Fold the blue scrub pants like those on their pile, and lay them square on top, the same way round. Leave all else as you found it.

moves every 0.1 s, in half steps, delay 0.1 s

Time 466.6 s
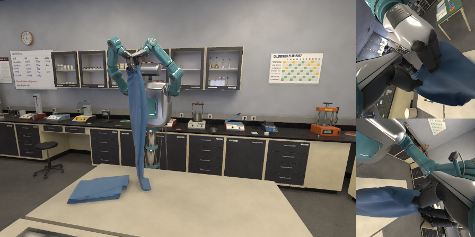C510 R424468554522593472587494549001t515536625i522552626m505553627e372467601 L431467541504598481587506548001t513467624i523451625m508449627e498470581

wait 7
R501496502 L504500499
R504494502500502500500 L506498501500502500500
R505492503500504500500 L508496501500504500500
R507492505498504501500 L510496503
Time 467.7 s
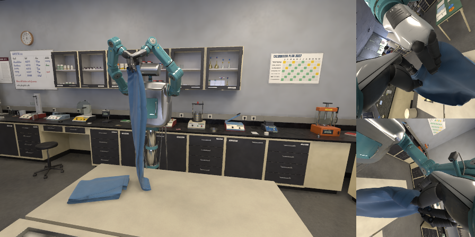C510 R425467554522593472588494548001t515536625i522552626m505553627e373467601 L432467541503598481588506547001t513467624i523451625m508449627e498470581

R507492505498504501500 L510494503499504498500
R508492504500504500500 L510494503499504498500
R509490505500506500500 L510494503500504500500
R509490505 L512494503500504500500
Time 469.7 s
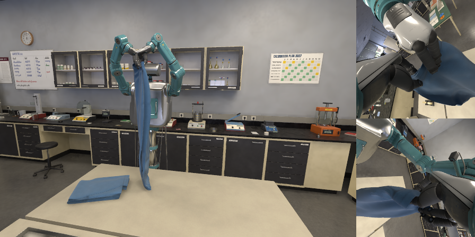C510 R434461558518593469593494537001t515536625i522552626m505553627e374461605 L439460543502598480593506536001t514467624i523451625m508449627e501468583

R500498500
hold
hold
hold
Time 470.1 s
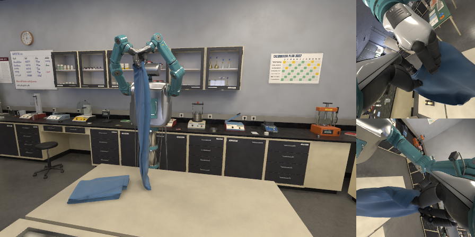C510 R434461557518593469593494537001t515536625i522552626m505553627e374461605 L439460543502598480593506536001t514467624i523451625m508449627e501468583

hold
hold
hold
hold
hold
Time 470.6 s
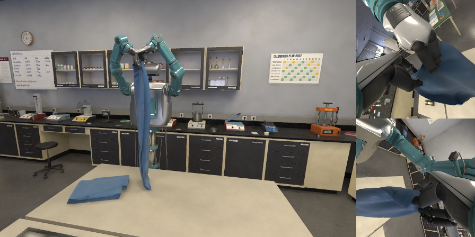C510 R434461557518593469593494537001t515536625i522552626m505553627e374461605 L439460543502598480593506536001t514467624i523451625m508449627e501468583

hold
R498496501
R498488501e511508489 L502490499e489500493
R500472503e524508479 L502476499e477496487
R497462500e528498481 L502466499e470490485
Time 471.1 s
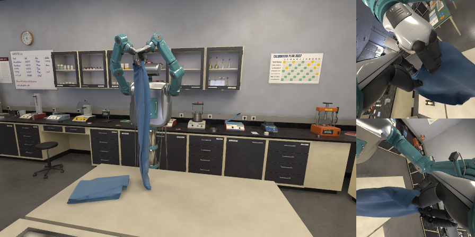C510 R434458558518593469593494537001t515536625i522552626m505553627e377462603 L439458543501598481593506536001t514467624i523451625m508449627e499467581

R497466500e529492488 L502470499e472492487
R497480500e527498492 L500484500e474500490
Re518504496 Le482508494
hold
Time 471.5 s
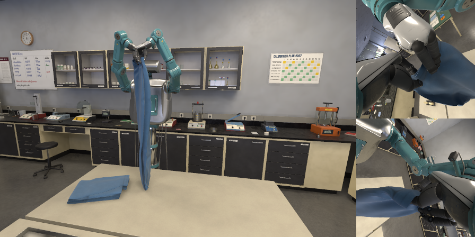C510 R434454557518593469593494537001t515536625i522552626m505553627e381461601 L439453543501598480593506536001t514467624i523451625m508449627e494466580

hold
hold
hold
hold
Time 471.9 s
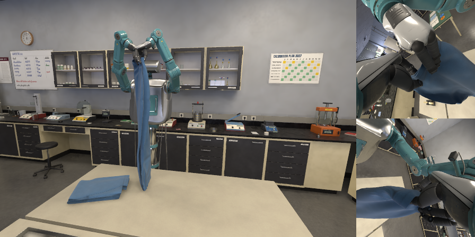C510 R434454557518593469593494537001t515536625i522552626m505553627e382461601 L439454543502598480593506537001t514467624i523451625m508449627e493467579

hold
hold
hold
hold
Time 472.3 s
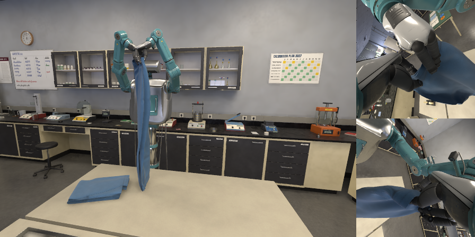C510 R434454557518593469593494537001t515536625i522552626m505553627e382461601 L439454543502598480593506537001t514467624i523451625m508449627e493467579

hold
hold
hold
hold
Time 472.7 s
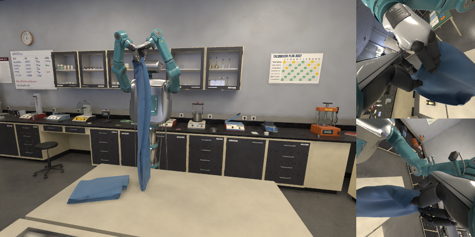C510 R434454557518593469593494537001t515536625i522552626m505553627e382461601 L439454543502598480593506537001t514467624i523451625m508449627e493467579

hold
hold
hold
hold
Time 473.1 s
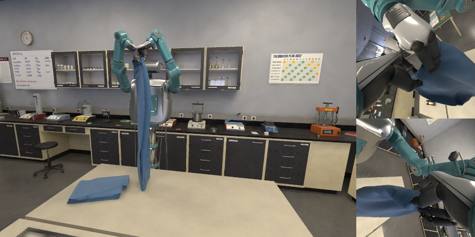C510 R434454557518593469593494537001t515536625i522552626m505553627e382461601 L439454543502598480593506537001t514467624i523451625m508449627e493467579

hold
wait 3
R502496503 L506500501
R505496503497500500500 L508500501e514498502
R508496504 L511500501e520496502
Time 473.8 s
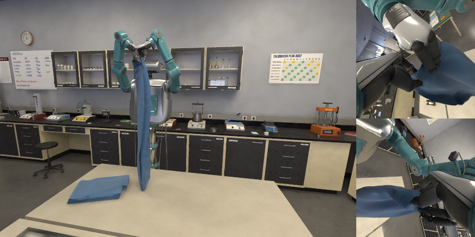C510 R434454557518593469593494537001t515536625i522552626m505553627e382461601 L439453543502598480593506536001t514467624i523451625m508449627e493467579

R510498503e498494504 L513500500499498498500e520496502
R511496501497498500500e497490505 L516500500e520498502
R510496503e498492504 L516500500e520498502
R510496503e500496503 L517498502497500500500e522498503
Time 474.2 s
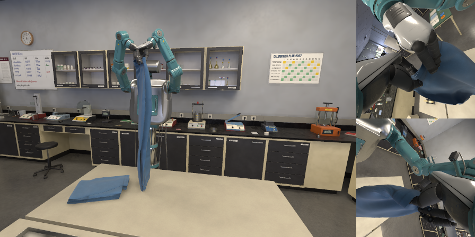C510 R436454558518593468593494538001t515536625i522552626m505553627e382461602 L442453544502598480593505537001t514467624i523451625m508449627e497466580

R511498501497500500500e502496503 L517500502496498498500e522498503
R514496502e502494503 L518500501e521496507
R515496503497498500500e502494503 L518500501499498498500e521496507
R515496503496498498500e502494503 L520500502499498498500e522496505
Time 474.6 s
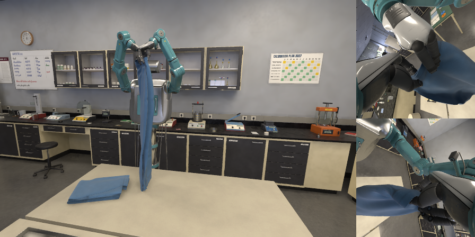C510 R439454558519592467592495538001t515536625i522552626m505553627e383459602 L445453544503598479592505538001t514467624i523451625m508449627e502465581

R514496502e502496503 L520500502498498497500e522498505
R514496502497500500500e502494503 L521500501e522498508
R515496503496498501500e504494505 L521500501e525496506
R515498503496498501500e504494505 L521500501498498497500e525498509
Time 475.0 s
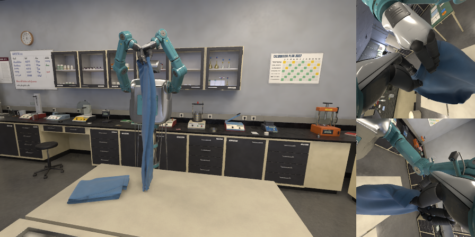C510 R443454558520592465592495540001t515536625i522552626m505553627e384458603 L449453544505597478592505540001t514467624i523451625m508449627e507464582

R515496503496498498500e504494505 L522500503e523496507
R515496503496500498500e504494505 L522500503496498498500e523498507
R514496502497500500500e505494503 L521500501e522498508
R514496502497498500500e507492505 L521500501e523496507
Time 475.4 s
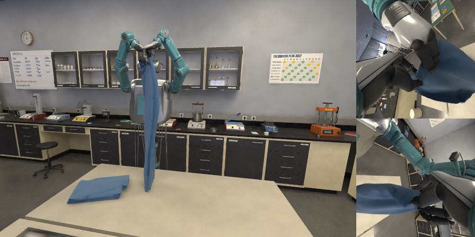C510 R447454558521591463591496541002t515536625i522552626m505554627e386457604 L453453545506597476591504541001t514467624i523451625m508449627e511463583

R514496502497498500500e504494505 L521500501498498497500e520496510
R515496503494500499500e504494505 L521502501e519498508
R514494504e505494506 L520500502
R512496503497498500500e505494509 L520500502499498498500
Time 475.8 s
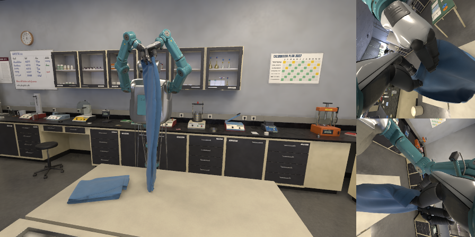C510 R450453558522590461591496542002t515536625i522552626m505554627e387456605 L457452545507597475591504542001t514467624i523451625m508449627e515462585

R512496503497498500500 L521500501498498497500e519496508
R512496503497500500500 L521502501e523496510
R512496503497500500500 L520500502498500497500e520496510
R511496501496500498500 L518500501e516498508
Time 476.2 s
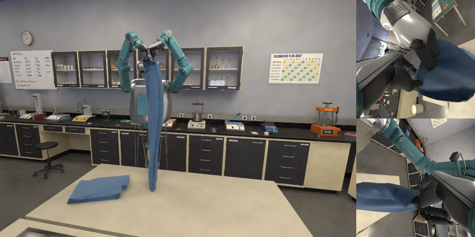C510 R453453559522589460590497544002t515536625i522552626m505554628e389455606 L461452546509596474590503543002t514467624i523451625m508449627e518462586

R508496501m500486492 L517500499497498500500
R507496502497500500500e503490508 L516500500499498498500
R507496502497498500500e503486510 L516502500499498498500
R507496502e503490508 L513502500
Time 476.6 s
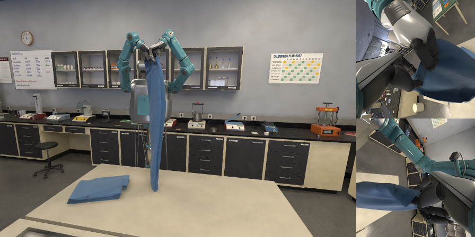C510 R456453559523588459590497544002t515536625i522552626m505554628e390454607 L464452546510596473590503544002t514467624i523451625m508449627e521462587

R506496501497500500500e501494504 L513502500499500498500
hold
L506502498499500498500
hold
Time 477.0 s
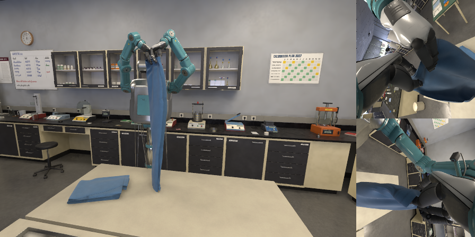C510 R457453559524588458589497545002t515536625i522552626m505554628e391453608 L465452546510596473590503544002t514467624i523451625m508449627e521462587

hold
hold
hold
hold
